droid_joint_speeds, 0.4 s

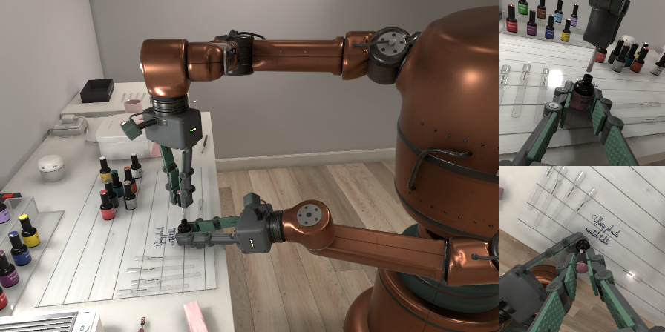R joints 54 81 -33 105 91 -99 -149, 594 -457 122, 0 1 -100, 9 -100 -1, 16. L joints 61 -8 -71 60 -15 -15 63, 589 -449 26, 41 -88 -24, -91 -42 0, 28. Torso joints 258. Camera 1014 41 532, -70 -54 -48, -61 79 0

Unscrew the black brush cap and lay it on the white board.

[0.03, 0.01, 0.01, 0.00, 0.03, -0.03, 0.00, 1.00, 0.00, 0.00, 0.00, 0.00, 0.00, 0.00, 0.00, 1.00, 0.000]
